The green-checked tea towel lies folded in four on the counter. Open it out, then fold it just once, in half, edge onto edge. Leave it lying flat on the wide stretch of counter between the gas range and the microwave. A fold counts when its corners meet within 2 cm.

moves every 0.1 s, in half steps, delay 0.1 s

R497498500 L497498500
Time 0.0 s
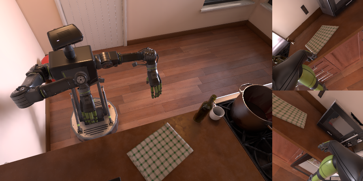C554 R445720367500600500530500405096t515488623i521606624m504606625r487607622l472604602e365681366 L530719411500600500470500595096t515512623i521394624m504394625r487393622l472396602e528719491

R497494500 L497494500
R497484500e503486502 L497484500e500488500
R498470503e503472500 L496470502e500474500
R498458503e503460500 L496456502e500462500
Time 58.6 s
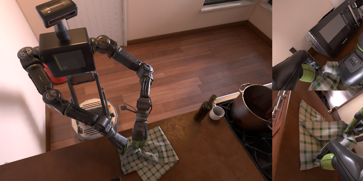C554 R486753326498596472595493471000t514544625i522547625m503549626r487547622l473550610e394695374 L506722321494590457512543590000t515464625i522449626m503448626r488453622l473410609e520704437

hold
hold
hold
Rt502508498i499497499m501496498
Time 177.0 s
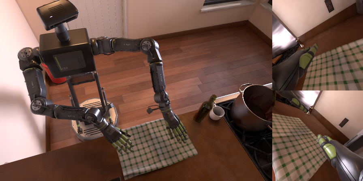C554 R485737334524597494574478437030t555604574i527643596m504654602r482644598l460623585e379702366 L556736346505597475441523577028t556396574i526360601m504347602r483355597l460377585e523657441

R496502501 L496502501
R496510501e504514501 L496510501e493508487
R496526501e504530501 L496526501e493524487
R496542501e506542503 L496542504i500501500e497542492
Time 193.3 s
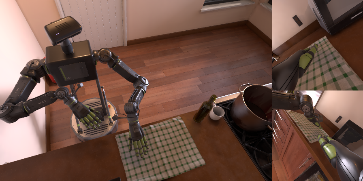C554 R438735366524597494575478437029t555604574i527643596m504653602r482645597l460623585e337705357 L504751332498597476465522591026t556396574i526360601m504350606r482355597l460377585e516737436

L487520456i500497496
L493518459500502500500
L494518463i500501500
L497516469i500497496m500501500
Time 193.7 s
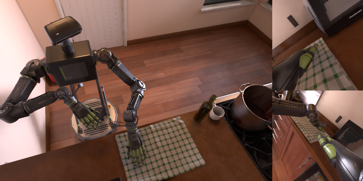C554 R438735366524597493575478437029t555604574i527643596m504653602r482645597l460623585e337705357 L502757322498597476467521592027t556396574i526359601m504350606r482355597l460377585e510738429

L498514470497500500500m500497496
L500514472
L500514475
L500508486
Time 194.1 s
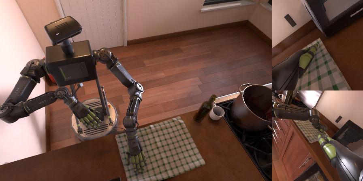C554 R438735366524597493575478437029t555604574i527643596m504653602r482645597l460623585e337705357 L502761315497597476467522592027t556396574i526359600m504350607r482355597l460377585e506739424

Li500501500
Li501498497
Li501497496
hold
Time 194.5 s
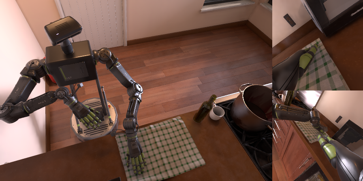C554 R438735366524597494575478437029t555604574i527643596m504653602r482645597l460623585e337705357 L502761314498597475467522592026t556396574i526360602m504350606r482355597l460377585e505739422

hold
L500498500
L501498501
hold
hold
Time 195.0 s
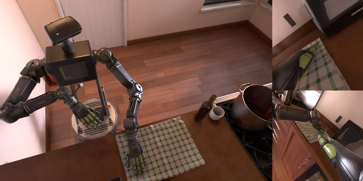C554 R438735366524597494575478437029t555604574i527643596m504653602r482645597l460623585e337705357 L503762314498597475467523592027t556396574i527360601m504350606r482355597l460377585e505739422

hold
L500500494
L501500487
L501500484i500497496
L503500483
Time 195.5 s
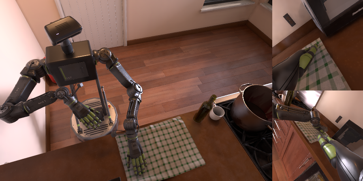C554 R438735366524597494575478437029t555604574i527643596m504653602r482645597l460623585e337705357 L503762313498597475467522592027t556396574i527360601m504350606r482355597l460377585e504738421

L506500483i500501500
L506498483i500497496
L504496482
L506498480
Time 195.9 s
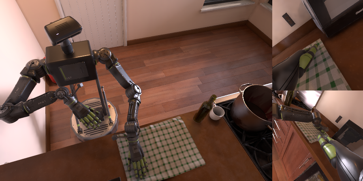C554 R438735366524597494575478437029t555604574i527643596m504653602r482645597l460623585e337705357 L505762308498597475467522592026t556396574i526361602m504350606r482355597l460377585e502736418

L506498480
L504496482
L506496483i500501500
L504496482i501497496
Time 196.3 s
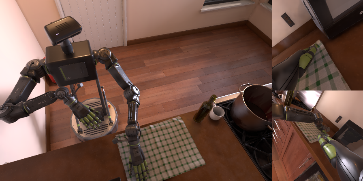C554 R438735366524597494575478437029t555604574i527643596m504653602r482645597l460623585e337705357 L506762304497597476467522592027t556396574i526359600m504350606r482355597l460377585e499734413

L503498483
L503500486
L501500490i500497496
L501500493
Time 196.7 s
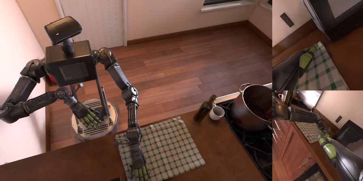C554 R438735366524597494575478437029t555604574i527643596m504653602r482645597l460623585e337705357 L507763300497597475467522592027t556396574i527359600m504350606r482355597l460377585e496731410

Li500501500
Li500497496
hold
hold
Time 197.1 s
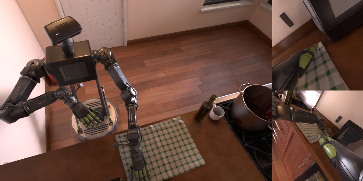C554 R438735366524597494575478437029t555604574i527643596m504653602r482645597l460623585e337705357 L507763298498597475467522592026t556396574i526361602m504350606r482355597l460377585e495730408

L499496501
L499492501
L499484501i500501500
L497478506i501498497
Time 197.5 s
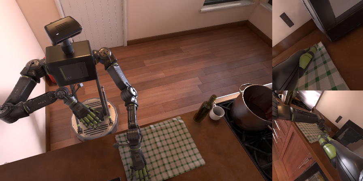C554 R438735366524597494575478437029t555604574i527643596m504653602r482645597l460623585e337705357 L507763298498597475467523592027t556396574i526359600m504350606r482355597l460377585e495730408

L496474510
L499472516
L500468523
L502470535i500497496e530500524
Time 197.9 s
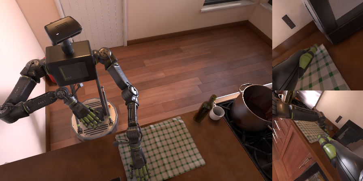C554 R438735366524597494575478437029t555604574i527643596m504653602r482645597l460623585e337705357 L507758300498597475467523592027t556396574i527360601m504350606r482355597l460377585e497729409

L505474544
L506482548
L503490548
L500494531
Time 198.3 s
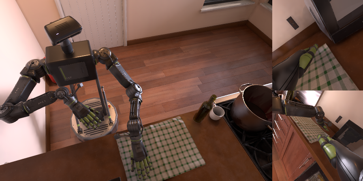C554 R438735366524597494575478437029t555604574i527643596m504653602r482645597l460623585e337705357 L509753308498597475467523592027t556396574i526360601m504350606r482355597l460377585e504731417

hold
L499498501
hold
hold
